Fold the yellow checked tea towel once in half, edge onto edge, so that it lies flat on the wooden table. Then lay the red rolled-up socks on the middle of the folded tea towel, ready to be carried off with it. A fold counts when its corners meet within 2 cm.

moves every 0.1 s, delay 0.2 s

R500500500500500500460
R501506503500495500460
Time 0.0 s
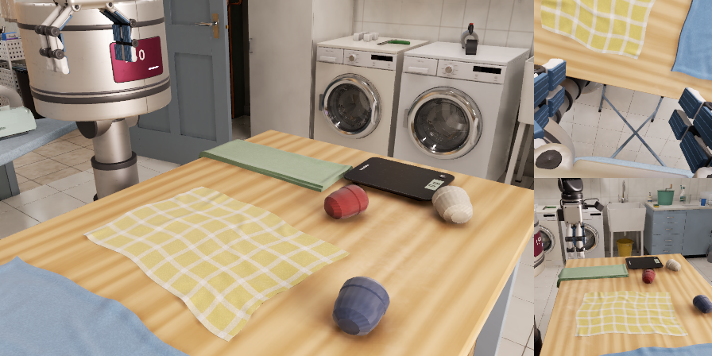C523 R429539459500600500438500421120e418406502

R502515507500488500460
R503527512500480500460
R504536515500472500460
R505542518500467500460
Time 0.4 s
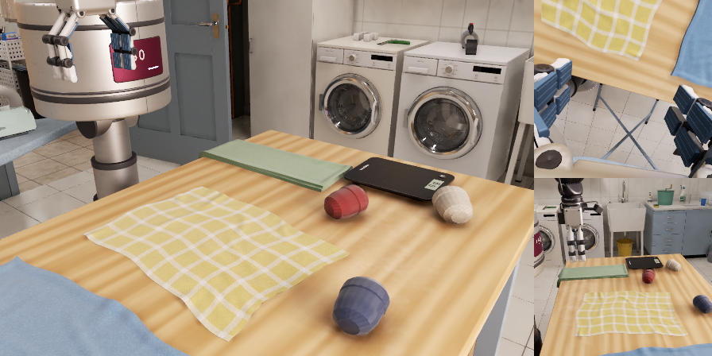C523 R430545461500600500451500413103e419409500

R505544519500466500460
R505543519500466500460
R505543519500466500461
R505543519500466500500
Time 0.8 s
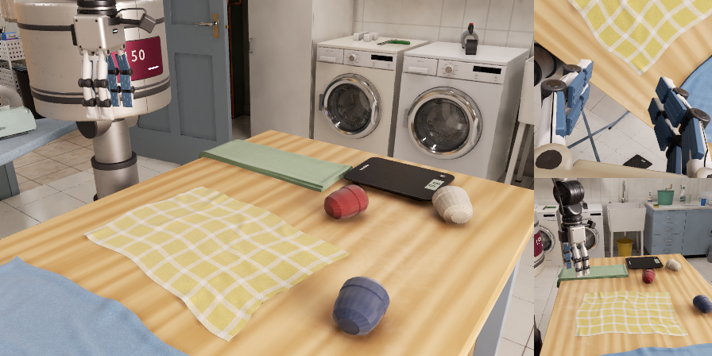C523 R432562468500600501495500400065e425419491

R505543519500466499500
R506543519500466499500
R505544520499466499500
R504539518499470500500
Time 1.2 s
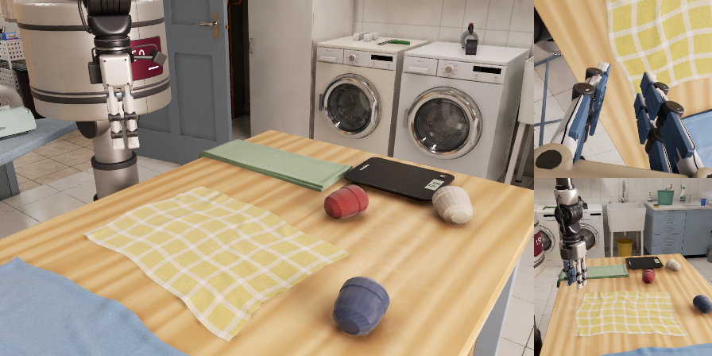C523 R434582477500600501547501412036e431434483

R503531514499475500500
R503518508500484500500
R501508504
hold
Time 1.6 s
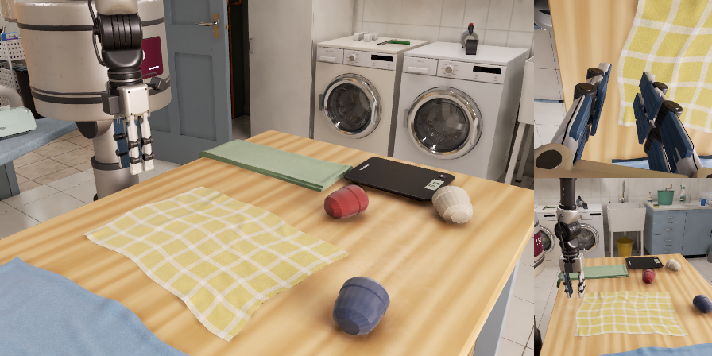C523 R436593482500600500571500430036e437446479

R500500500500500500500
R500500500
hold
R500501500
R500505500e499505500
R500514500e499514500
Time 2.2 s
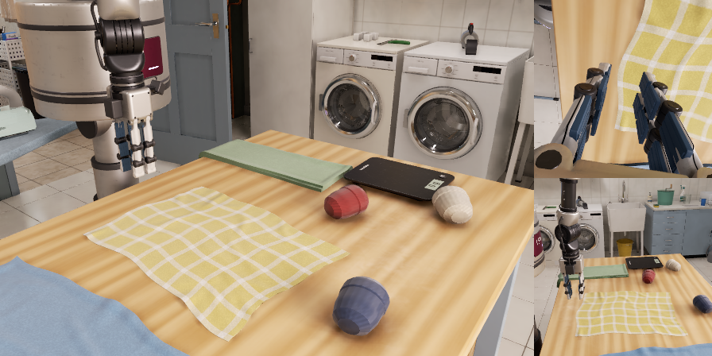C523 R436593482500600500572500430036e437447479

R500522500e499522500
R500527500e500527499
R500529500e500529498
R500527500e500528498
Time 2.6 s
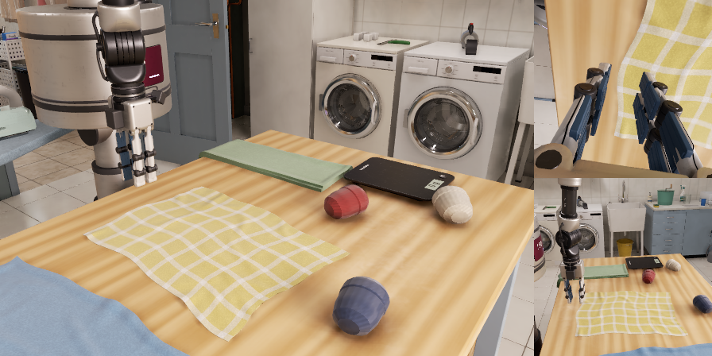C523 R436602482500600500572500430036e437455479

R500523500e500523499
R500515500e499515502
hold
hold
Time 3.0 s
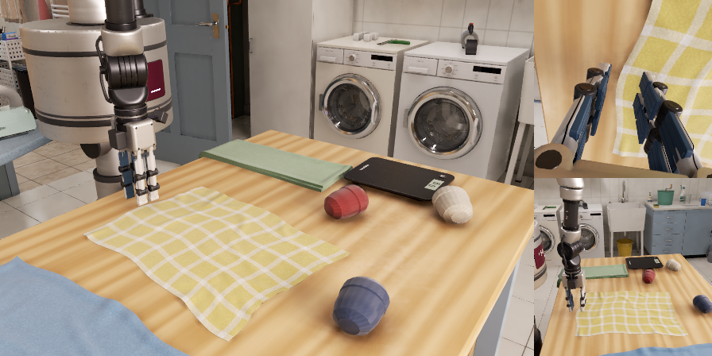C523 R436611482500600500572500430036e437464479

hold
hold
hold
hold
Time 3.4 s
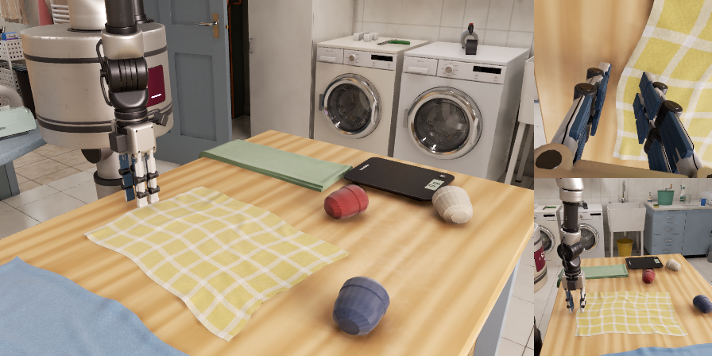C523 R436611482500600500572500430036e437464479

R499502500
R499504500
R499506500
R499506501
R499505501
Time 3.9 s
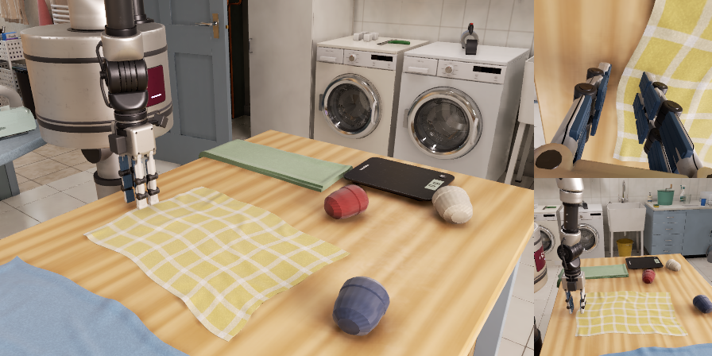C523 R435612482500600500572500430036e437466478

R500505500
R500505500
R500505500
R500505500
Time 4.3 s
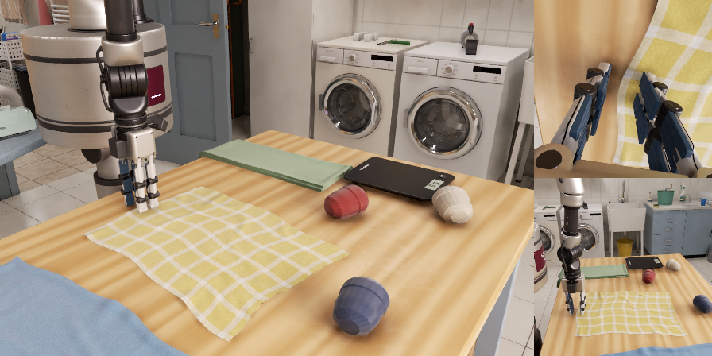C523 R435614482500600500572500430036e437468478

R500500500
hold
hold
hold
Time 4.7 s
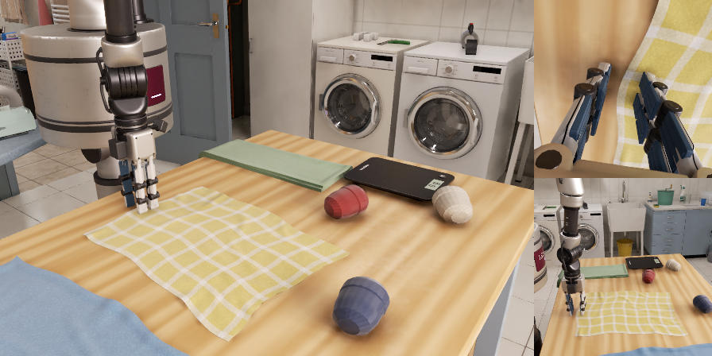C523 R435614482500600500572500430036e437468478

hold
hold
R500502500
R500503500
hold
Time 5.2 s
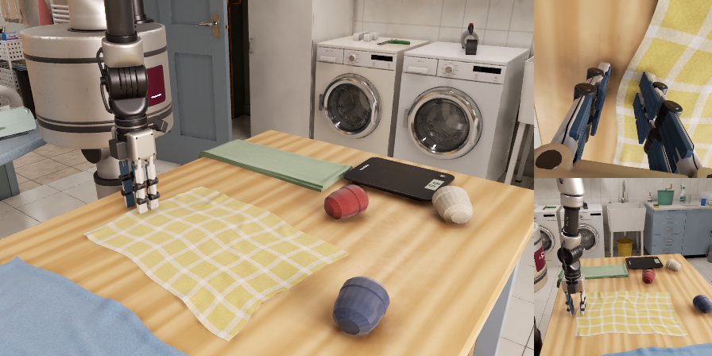C523 R435614482500600500572500430036e437468478

R500503500500500500500
hold
hold
R500503501500500500464
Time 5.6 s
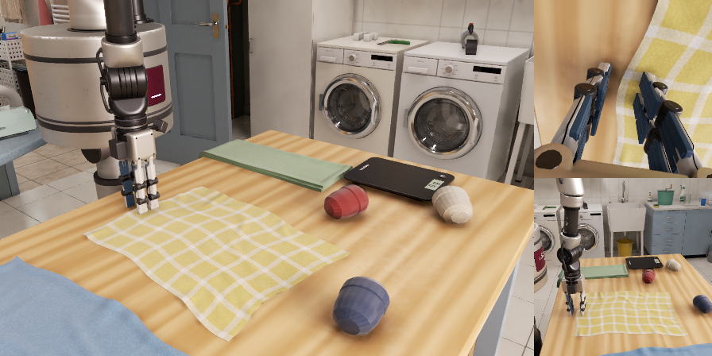C523 R435614482500600499572499430036e437468478

hold
hold
hold
R499502501501500501500
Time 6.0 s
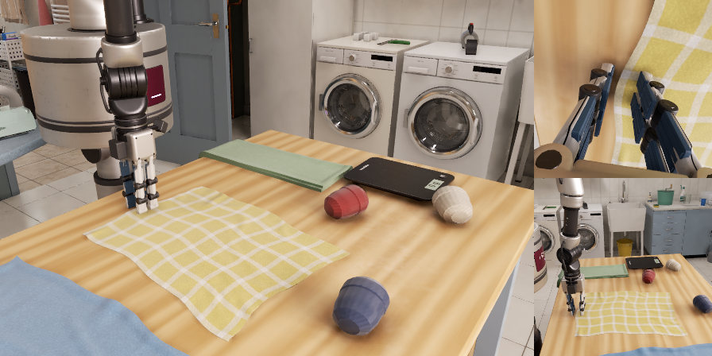C523 R435614482501600499571498430017e437468478

hold
R500502500
hold
hold
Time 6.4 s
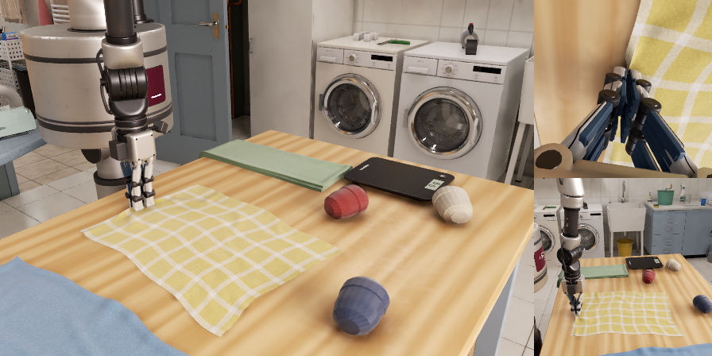C523 R435615482500600499572499430002e437468478

R500502500
R500503500
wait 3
R500502500
hold
hold
R501496498512500505500
R502492497523500511500
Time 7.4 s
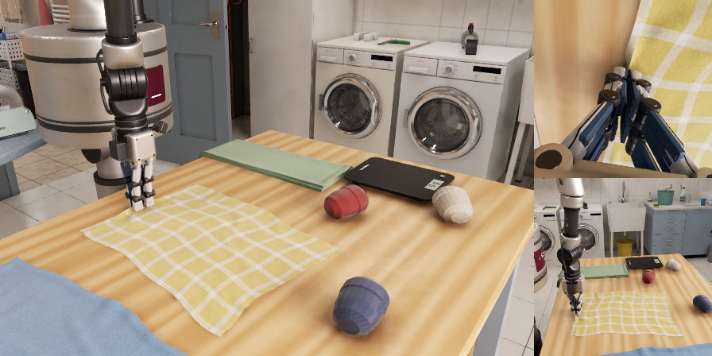C523 R435615482500600499571499430002e437468478

R506490495526499520500
R506493496523498529500
R507496493520497532500
R509499490520498529500
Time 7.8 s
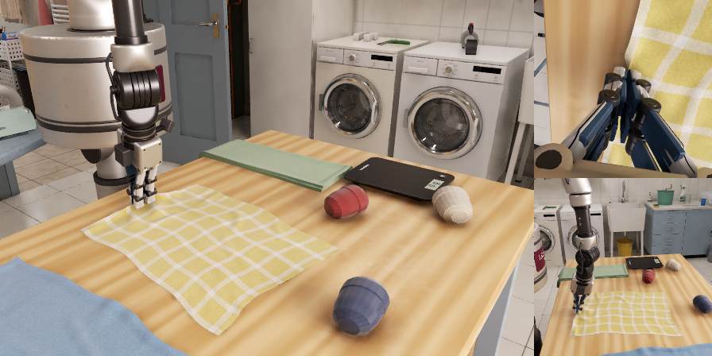C523 R437612481477593530567538436002e443472479

R512501487517500521500
R516500483511500513500
R522499479
R527499475500500500500
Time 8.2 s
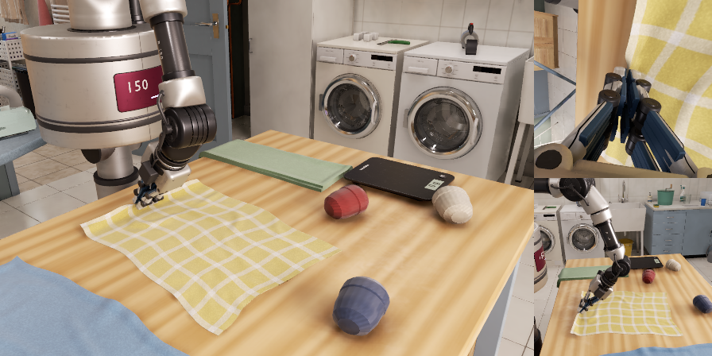C523 R443611475450571549551570450002e450495481

R529499472496500496500
R531498470492500492500
R533497468488500489500
R535497467486500487500
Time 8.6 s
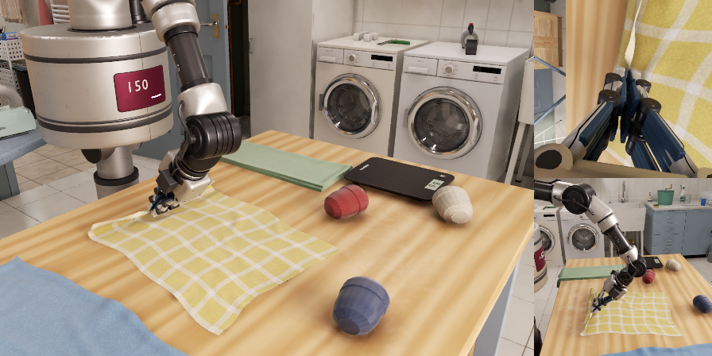C523 R454610463455578544556563446002e452501482

R535498466485499486500
R536498465485499486500
R536498466486500486500
R536499466486500486500
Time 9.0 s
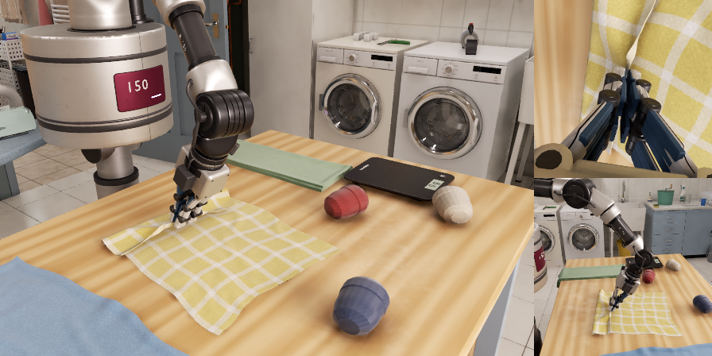C523 R466610452468590529565543437002e453496483

R536499466485500486500
R535499467485500486500
R535499467485500486500
R536500466485499486500
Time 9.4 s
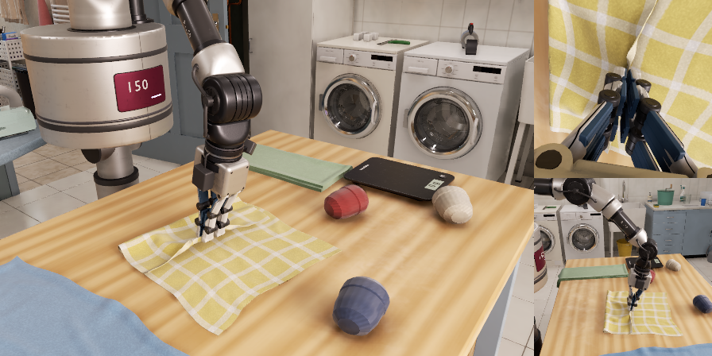C523 R481609438485598511570518431002e454493483

R536501466485499486500
R536503466485499486500
R534504468486500487500
R531505471487500488500
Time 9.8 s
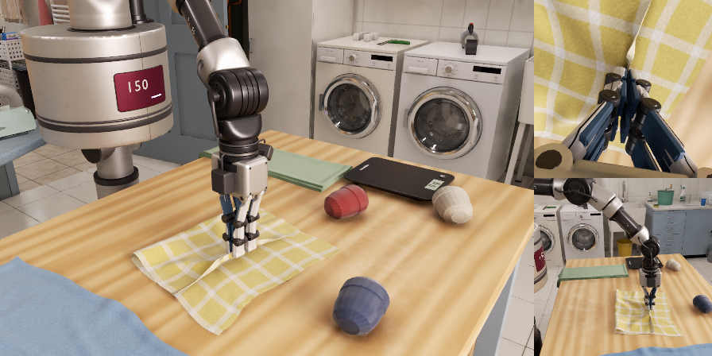C523 R497610423506599488572488431002e455495484

R526505475489500489500
R521505479491500491500
R517505483494500494500
R513504488
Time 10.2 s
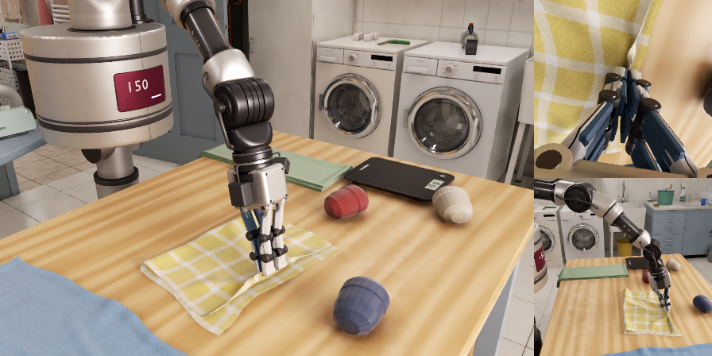C523 R506611413519595475568469434002e455503484

R508503492498500499500
hold
hold
hold
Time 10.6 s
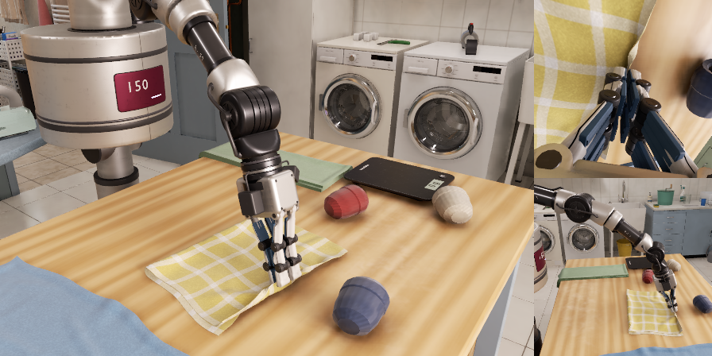C523 R509612410520594473568467435002e455511486

hold
R501498501500500500540
R501496501500500500540
R502491502500500500540
R502488504500500500540
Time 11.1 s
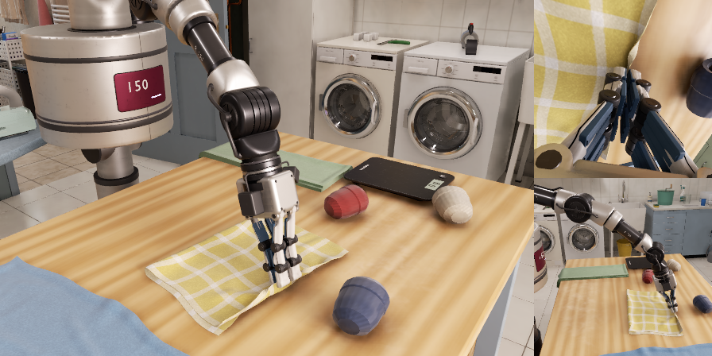C523 R509612411520594473568467435005e455509485

R504479509500500500540
R507472515501500500540
R514466526504502501540
R520467538507506502540
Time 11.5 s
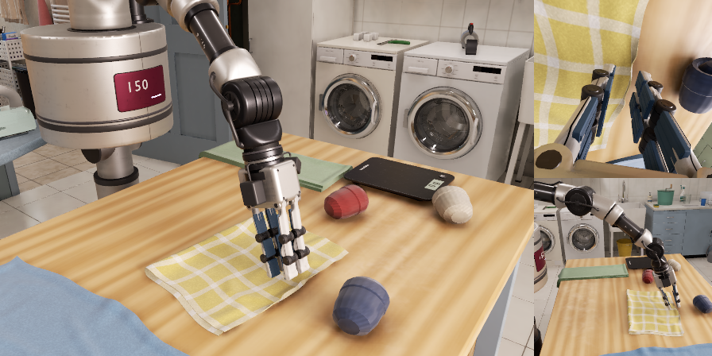C523 R511604414520594473568466435040e457497485

R525475548509508503539
R526486552509508503500
R527495554510508503500
R529500555510508503500
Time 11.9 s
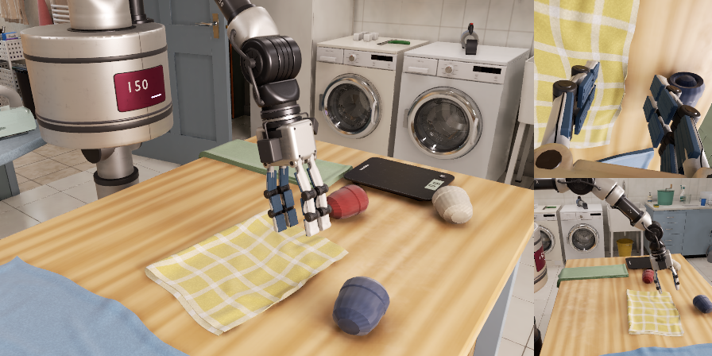C523 R520594431515597481562475426075e464484492

R529502556510508503500
R529503556509508503500
R528502554509508502500
R528503553509508502500
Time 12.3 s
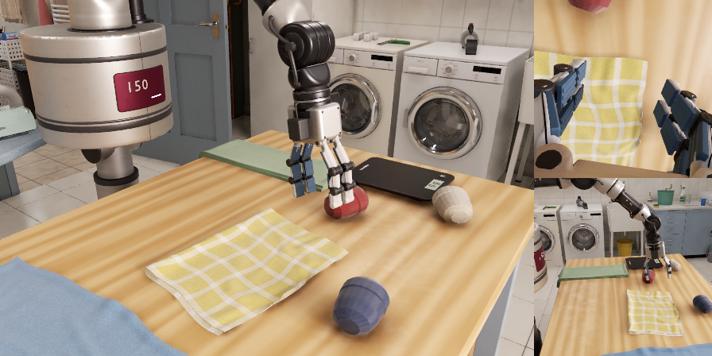C523 R530594450511599490555486418088e472484501

R523503544508506502500
R518502534506505502500
R510501519
R503501507502501500500
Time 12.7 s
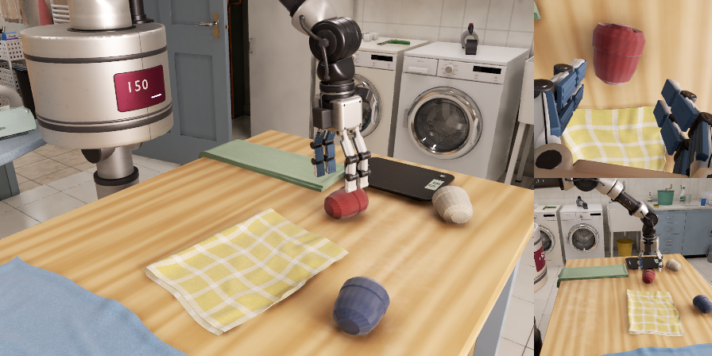C523 R541594469507600500547497412088e478488508

hold
hold
hold
hold
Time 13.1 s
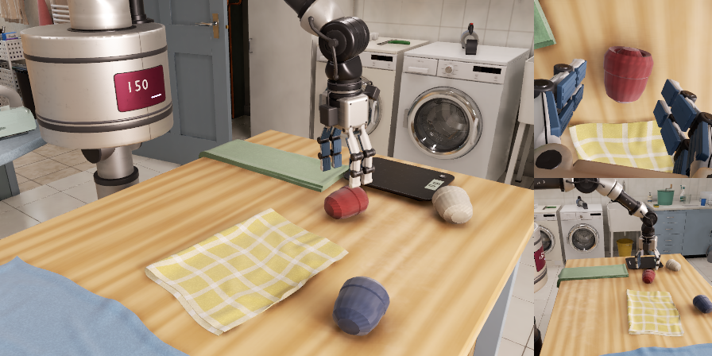C523 R542595473507600502545499411088e478488509

R501509499499497499500
R502519499498494499500
R502530499498493500500
R504532498498493500500
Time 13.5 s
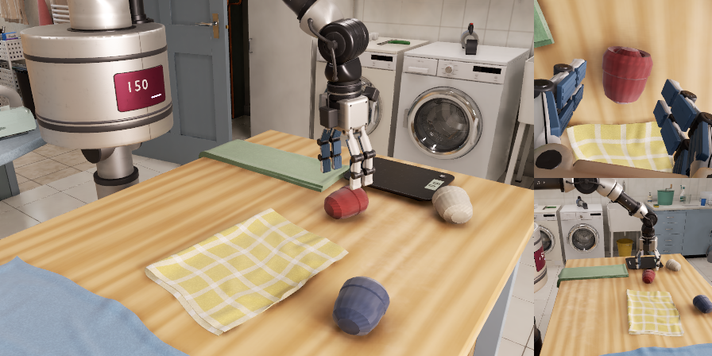C523 R542598472507600502549498413088e479491509

R503529499
R502521499
R501511499
hold
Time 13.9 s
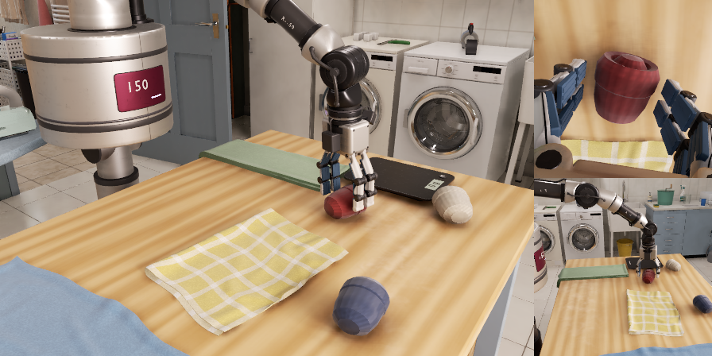C523 R544609472507600501554497416088e478505509

hold
hold
R500500500500500500460
R500500500500500500460
R500500500500500500460
